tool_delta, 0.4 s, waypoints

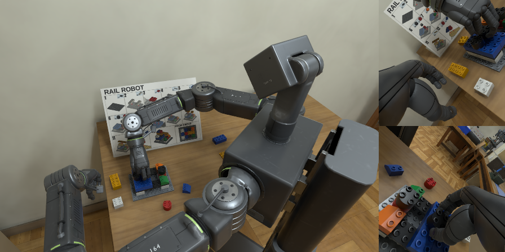R -137 719 569, 2 100 -1, 35 -2 -94, 24, tips 12 20 104, 19 57 105, 5 56 105, -9 36 47, -18 35 42. L -285 677 458, 1 100 0, 6 0 -100, 41, tips 13 -13 104, 20 -66 105, 6 -67 106, -9 -34 55, -18 -32 50. Base. Camera 789, 3 64 76, 100 -4 0

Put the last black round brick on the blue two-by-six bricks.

R500500506500500500485t503526491i498485495m500488495r500500500l500500500 L500500500500500500499t500500500i500500500m500500500r500500499l500500500 B500500500
